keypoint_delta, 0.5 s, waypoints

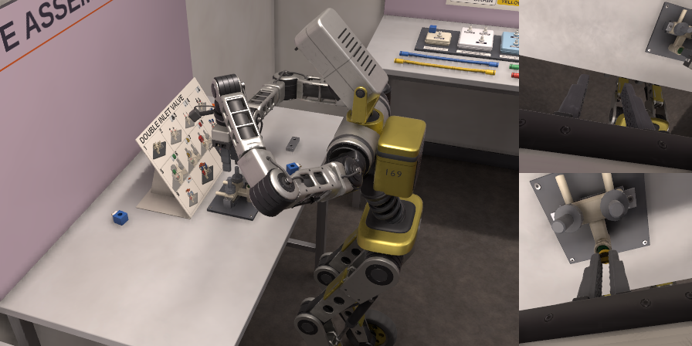R -55 1086 1506, 1 100 0, 37 0 93, 11. L -94 866 1267, 0 100 0, 34 0 94, 44. Base. Camera 1190, -1 58 81, 100 2 0

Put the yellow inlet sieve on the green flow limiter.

R500511497503500509494500490 L500500500 B500500500
